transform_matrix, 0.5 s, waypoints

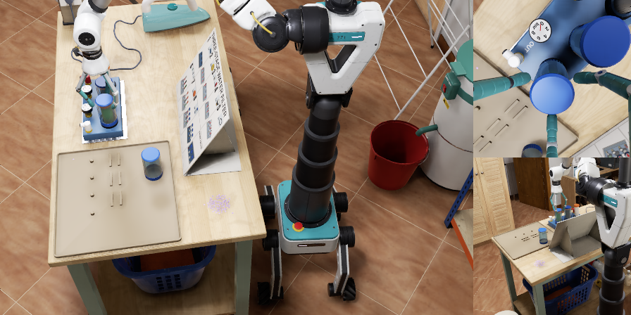R -56 -738 1004, 0 0 -100, -35 94 0, 66, tips 0 -39 200, 34 20 199, -34 20 200. Base. Camera 1321 -378 2414, -62 4 -78, 5 100 1
matrix: -0.938 -0.348 0.004 -0.056 -0.348 0.938 0.002 -0.738 -0.004 0.001 -1.000 1.004; gripper: 0.066; thumb: 0.000 -0.039 0.200; index: 0.034 0.020 0.199; middle: -0.034 0.020 0.200
base: 0.000 0.000 0.000

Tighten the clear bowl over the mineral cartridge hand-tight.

matrix: -0.935 -0.354 0.005 -0.055 -0.354 0.935 0.003 -0.737 -0.005 0.001 -1.000 1.003; gripper: 0.055; thumb: 0.000 -0.033 0.200; index: 0.030 0.018 0.199; middle: -0.029 0.018 0.200
